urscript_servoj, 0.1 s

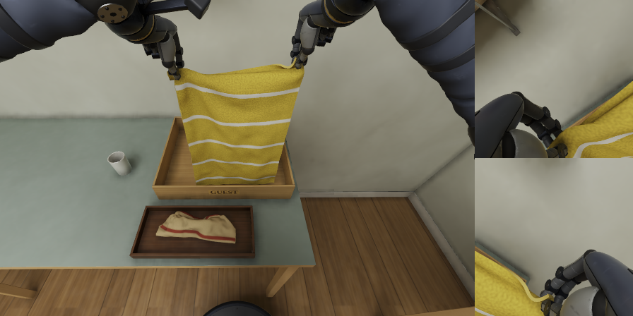R joints 92 35 -56 109 55 -103 58, 560 -132 490, 21 0 -98, 98 0 21, 0, tips 19 44 123, 25 55 125, 7 51 123, -10 43 56, -22 42 51. L joints 112 42 -85 111 67 -85 69, 560 135 468, 21 0 -98, -98 0 -21, 1, tips 19 -41 123, 23 -59 126, 5 -56 124, -10 -43 56, -22 -42 51. Torso joints 808. Base. Head 0 49. Camera 128 0 677, 66 0 -75, 0 -100 0
servoj([1.6047, 0.6052, -0.9749, 1.9060, 0.9627, -1.8029, 1.0200]) # right
rq_move(255) # right
set_thumb([0.019, 0.044, 0.123]) # right
set_index([0.025, 0.055, 0.125]) # right
set_middle([0.007, 0.051, 0.123]) # right
set_ring([-0.010, 0.043, 0.056]) # right
set_little([-0.022, 0.042, 0.051]) # right
servoj([1.9514, 0.7349, -1.4827, 1.9448, 1.1615, -1.4852, 1.2120]) # left
rq_move(252) # left
set_thumb([0.019, -0.041, 0.123]) # left
set_index([0.023, -0.059, 0.126]) # left
set_middle([0.005, -0.056, 0.124]) # left
set_ring([-0.010, -0.043, 0.056]) # left
set_little([-0.022, -0.042, 0.051]) # left
set_torso([0.808])
set_base([0.000, 0.000, 0.0000])
set_head([-0.0006, 0.8500])

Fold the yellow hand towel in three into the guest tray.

servoj([1.6045, 0.6058, -0.9748, 1.9072, 0.9628, -1.8039, 1.0204]) # right
set_thumb([0.018, 0.064, 0.113]) # right
set_index([0.021, 0.043, 0.120]) # right
set_middle([0.006, 0.045, 0.119]) # right
servoj([1.9512, 0.7361, -1.4826, 1.9462, 1.1614, -1.4855, 1.2125]) # left
rq_move(254) # left
set_thumb([0.018, -0.060, 0.114]) # left
set_index([0.021, -0.045, 0.120]) # left
set_middle([0.005, -0.046, 0.119]) # left
set_ring([-0.010, -0.043, 0.057]) # left
set_base([0.000, 0.000, -0.0002])
